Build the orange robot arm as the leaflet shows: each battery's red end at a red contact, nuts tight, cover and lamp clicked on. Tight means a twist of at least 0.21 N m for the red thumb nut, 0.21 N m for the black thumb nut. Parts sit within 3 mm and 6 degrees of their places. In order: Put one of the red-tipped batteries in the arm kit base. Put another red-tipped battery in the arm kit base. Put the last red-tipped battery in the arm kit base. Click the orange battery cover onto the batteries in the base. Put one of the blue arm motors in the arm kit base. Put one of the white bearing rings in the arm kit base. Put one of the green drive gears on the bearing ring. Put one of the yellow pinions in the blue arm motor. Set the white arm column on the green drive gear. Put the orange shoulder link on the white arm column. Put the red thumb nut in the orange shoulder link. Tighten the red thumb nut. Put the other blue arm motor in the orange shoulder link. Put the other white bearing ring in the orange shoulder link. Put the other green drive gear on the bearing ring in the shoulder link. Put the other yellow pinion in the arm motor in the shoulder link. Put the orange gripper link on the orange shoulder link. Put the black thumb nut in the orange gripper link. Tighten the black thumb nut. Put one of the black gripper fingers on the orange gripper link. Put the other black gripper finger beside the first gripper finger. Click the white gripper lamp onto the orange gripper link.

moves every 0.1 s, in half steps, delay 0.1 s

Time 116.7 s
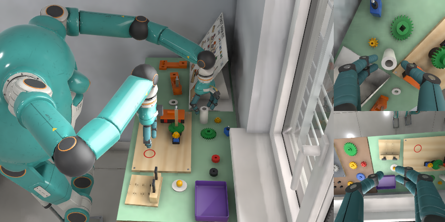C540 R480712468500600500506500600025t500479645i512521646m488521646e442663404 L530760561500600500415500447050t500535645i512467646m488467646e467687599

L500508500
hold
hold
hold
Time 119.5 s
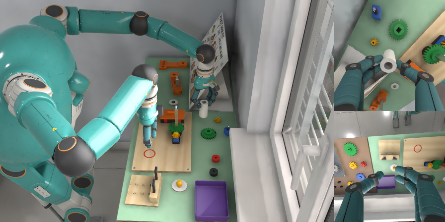C540 R480712468500600500506500600025t500479645i512521646m488521646e442663404 L529750559501600500415500447024t500521645i512479646m488479646e468681602

L442416462500506500500
L432426455500506500500
L431430450500506500500
L435436453500506500500
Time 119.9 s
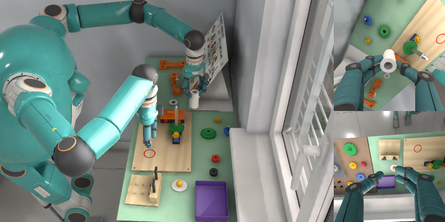C540 R480712468500600500506500600025t500479645i512521646m488521646e442663404 L517731551502600500413501451024t500521645i512479646m488479646e467671608

L442446458500506500500
L451460465
L463480472500502502500
L474496479
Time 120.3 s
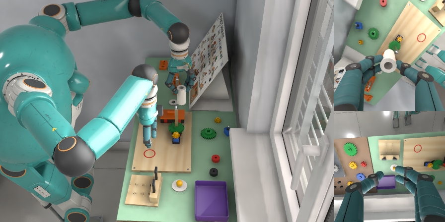C540 R480712468500600500506500600025t500479645i512521646m488521646e442663404 L505720542502600500411502454024t500521645i512479646m488480646e467665607

L487504489
hold
hold
hold
